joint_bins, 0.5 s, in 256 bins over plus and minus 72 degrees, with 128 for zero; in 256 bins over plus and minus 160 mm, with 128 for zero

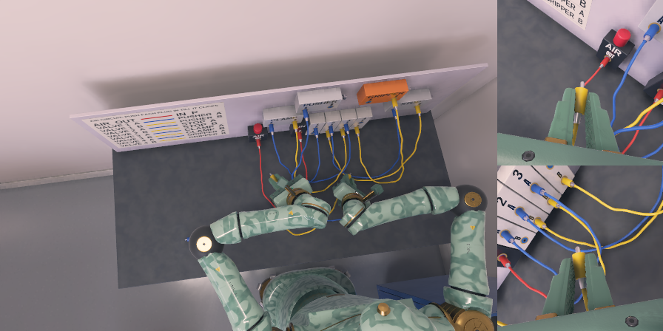R joints 105 21 -105 118 89 -121 6, 526 -94 165, 66 -23 -72, -60 -74 -31, 13. L joints 104 30 -88 118 108 -142 -17, 543 157 246, 61 34 -72, 47 -88 -2, 13. Torso joints 252. Base. Camera 354 263 1305, 23 -3 -97, -13 -99 0

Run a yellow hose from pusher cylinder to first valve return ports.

112 138 136 106 73 193 61 0 118 102 153 95 102 141 77 0 128 128 128 128
